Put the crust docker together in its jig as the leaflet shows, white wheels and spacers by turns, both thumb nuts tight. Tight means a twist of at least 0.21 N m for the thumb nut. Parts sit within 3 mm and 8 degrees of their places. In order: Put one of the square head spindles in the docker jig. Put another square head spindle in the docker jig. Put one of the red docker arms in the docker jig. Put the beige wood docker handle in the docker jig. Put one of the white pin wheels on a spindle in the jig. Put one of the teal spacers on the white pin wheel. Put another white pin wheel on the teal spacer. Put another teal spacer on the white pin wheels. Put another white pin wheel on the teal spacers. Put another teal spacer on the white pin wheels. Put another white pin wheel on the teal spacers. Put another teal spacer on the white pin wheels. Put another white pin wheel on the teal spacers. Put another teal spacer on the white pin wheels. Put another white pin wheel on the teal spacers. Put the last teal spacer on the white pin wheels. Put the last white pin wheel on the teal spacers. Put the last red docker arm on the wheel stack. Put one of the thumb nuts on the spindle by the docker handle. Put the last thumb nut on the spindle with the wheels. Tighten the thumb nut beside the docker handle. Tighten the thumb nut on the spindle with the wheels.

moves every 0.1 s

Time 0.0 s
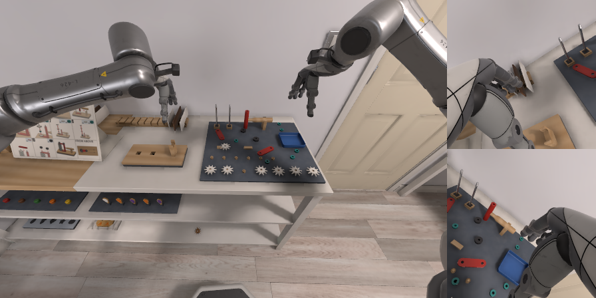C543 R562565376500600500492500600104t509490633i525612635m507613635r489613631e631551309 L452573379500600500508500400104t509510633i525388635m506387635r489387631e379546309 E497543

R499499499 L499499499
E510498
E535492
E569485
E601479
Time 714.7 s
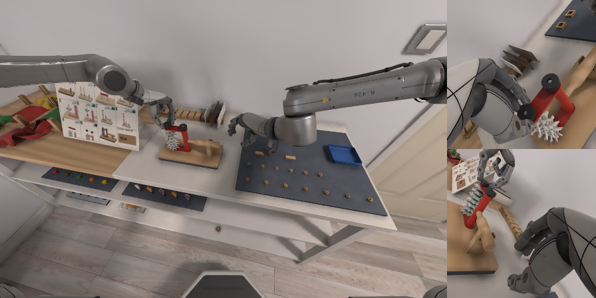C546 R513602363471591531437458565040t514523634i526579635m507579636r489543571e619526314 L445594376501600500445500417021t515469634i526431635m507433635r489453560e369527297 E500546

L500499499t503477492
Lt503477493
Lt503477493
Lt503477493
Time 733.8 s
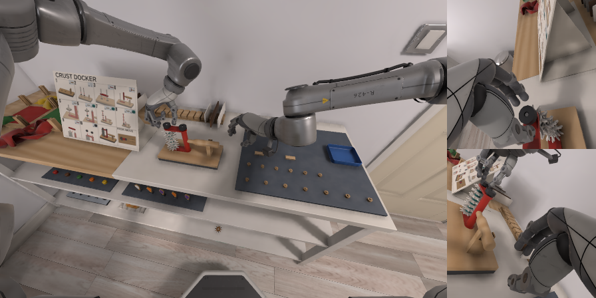C546 R512602363471591531437458565040t514523634i526579635m507579636r489543571e618526314 L444593376500600501596500528040t514477634i526421636m507421635r489457571e416508323 E500546

L500501498499449500500
L499501498500450500500
L499501499500450500500e502525510
L500501499499449499500
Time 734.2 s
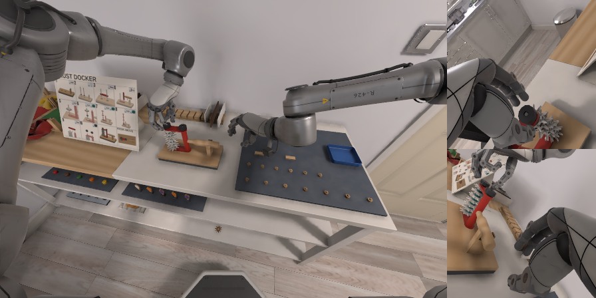C546 R512602363471591531437458565040t514523634i526579635m507579636r489543571e619526314 L445594376499600501553500585040t514477634i526421636m507421635r489457571e418518328 E500546

L500501499499452499500
L499502498500459499500
L499502498500468499500
L499502498500476499500
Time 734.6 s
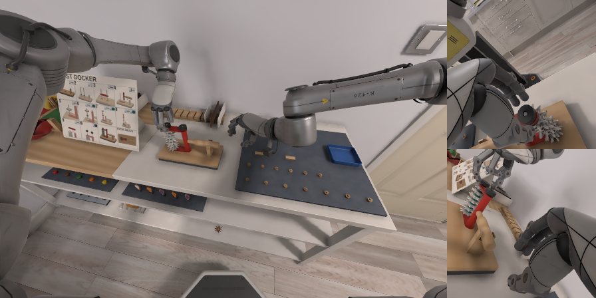C546 R512602363471591531437458565040t514523634i526579635m507579636r489543571e619526314 L445595375499600500501500600040t514477634i526421636m507421635r489457571e413525329 E500546

L499501499500485499500
hold
L500500499500498499500
hold
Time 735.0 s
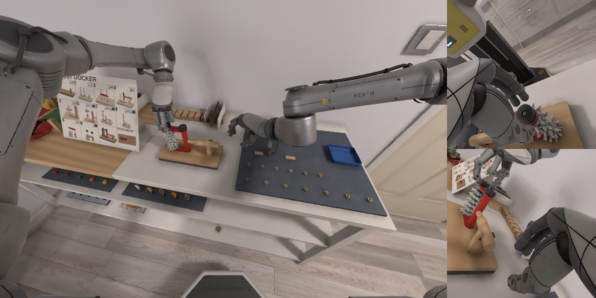C546 R512602363471591531437458565040t514523634i526579635m507579636r489543571e619526314 L445596376500600500491500600040t514477634i526421636m507421635r489457571e410526328 E500546

L500499499t501497500i500505500m500503500
Lt501495500i500506500m500504500
Li500506500m500504500
Lt501496500i500506499m500504500
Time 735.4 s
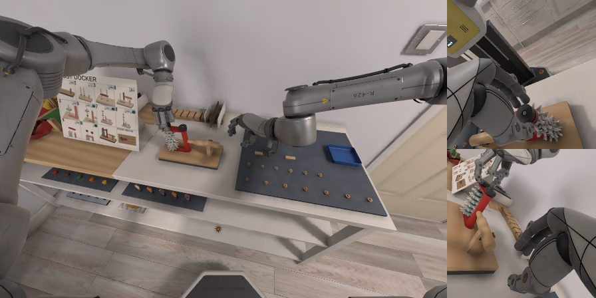C546 R512602363471591531437458565040t514523634i526579635m507579636r489543571e619526314 L445595376500600500491500600030t515473634i526428636m507425635r489457571e410526328 E500546

Lt501496500i500506499m500504500
Li500506500m500504500
Lt500501500i499500500m500504500
Li499499500m500504500
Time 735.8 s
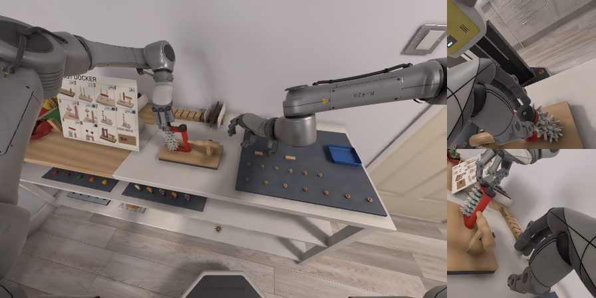C546 R512602363471591531437458565040t514523634i526579635m507579636r489543571e619526314 L445595376500600500491500600026t515472634i526430636m507430635r489457571e410526328 E500546

Lm500504501
Lm500505500
Lt501491498i500505499m500503498r500500499
Lt501484496i499508498m500505497r500500497
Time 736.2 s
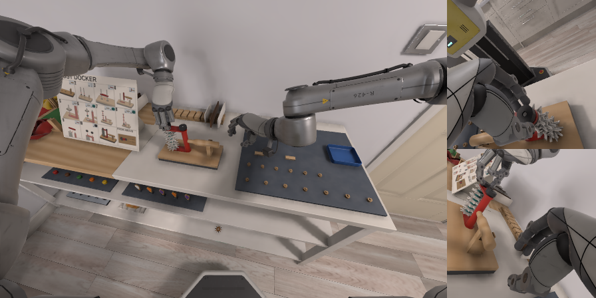C546 R512602363471591531437458565040t514523634i526579635m507579636r489543571e619526314 L445595376500600500491500600024t515472634i525431635m507432635r489457571e410526328 E500546

Lt501486497i499506499m500503498
Lt501487497i499506498m499505498r500500497
Lt501486497i499507498m499507498r500500497
Lt501484496i499509497m499508497r500500497
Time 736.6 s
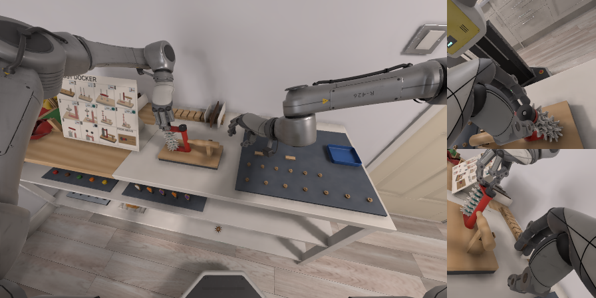C546 R512602363471591531437458565040t514523634i526579635m507579636r489543571e619526314 L445595376500600500491500600023t515470634i525431635m506432635r490457567e410526328 E500546

Lt501484496r500500497
Lt501482495i499510497m500509496r500499497
L500499498500501500500t501480494i498511497m500510496r500499497
L500499498500502500500t502477493i498512496m500511495r500499497
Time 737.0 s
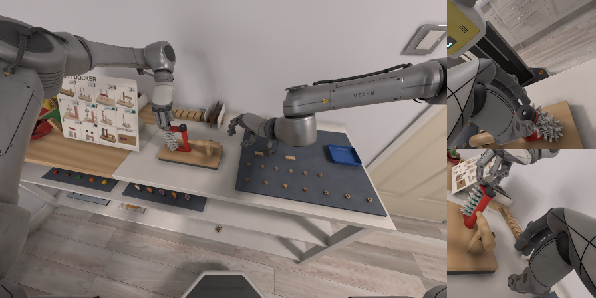C546 R512602363471591531437458565040t514523634i526579635m507579636r489543571e619526314 L445595376500600500492501600022t515470634i526432635m507432635r489456563e410526328 E500546

L500499499500504500500t501482495i498509497m500508497
L500499499500506500500t501482495r500499498
L500499499500508500500t501482495
L500499498501509500500t501482495r499498499
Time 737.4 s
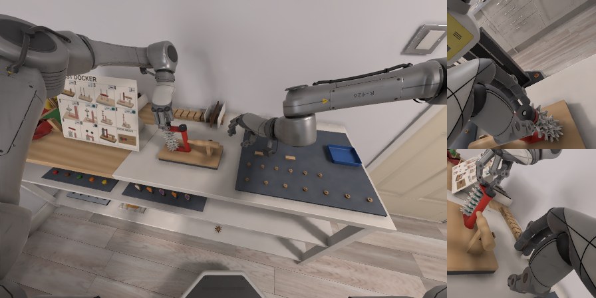C546 R512602363471591531437458565040t514523634i526579635m507579636r489543571e619526314 L445595376501600499500501600022t515470634i525431635m507432635r489455561e412526329 E500546

L500499498501509500500t501481495i499510497m499508497
L500499498500508500500t501479494i499512497m499510497
L500499499500507500500t501476492i498513496m500511495
L500499499500505500500t501476492m500511495e509499502
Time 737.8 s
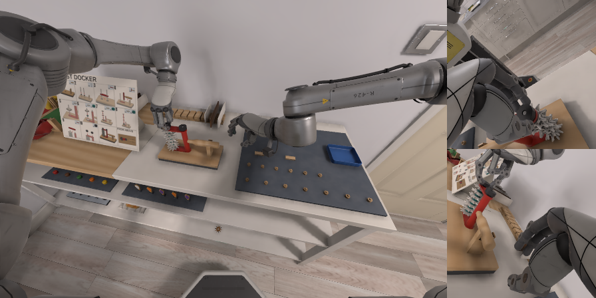C546 R512602363471591531437458565040t514523634i526579635m507579636r489543571e619526314 L445595376501600500511500599021t515469634i526432635m506433635r489453560e413525329 E500546

L500499498500503501500t501476492i498513496
Lt501476492
L500499499500501500500t501476492
Lt501476492
